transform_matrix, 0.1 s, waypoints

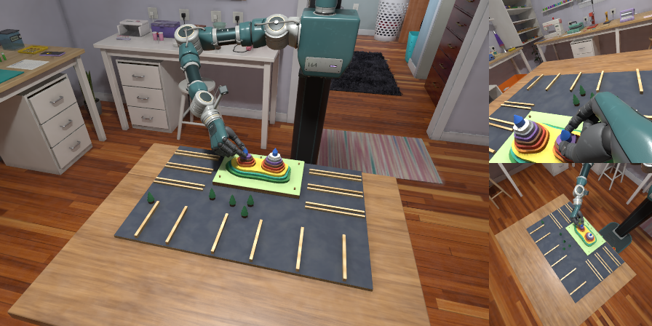R 479 -208 93, 0 79 -61, 100 3 5, 5, tips 14 33 125, 15 60 126, 7 44 67, -10 42 60, -22 41 54. Camera 1282 -30 667, -78 -17 -60, -21 98 0
matrix: -0.058 0.998 0.002 0.479 0.610 0.034 0.792 -0.208 0.790 0.048 -0.611 0.093; gripper: 0.005; thumb: 0.014 0.033 0.125; index: 0.015 0.060 0.126; middle: 0.007 0.044 0.067; ring: -0.010 0.042 0.060; little: -0.022 0.041 0.054

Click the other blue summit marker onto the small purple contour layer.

matrix: -0.052 0.999 -0.003 0.478 0.612 0.034 0.790 -0.207 0.789 0.039 -0.613 0.093; gripper: 0.009; thumb: 0.014 0.029 0.125; index: 0.014 0.064 0.126; middle: 0.007 0.044 0.068; ring: -0.010 0.041 0.061; little: -0.022 0.040 0.055
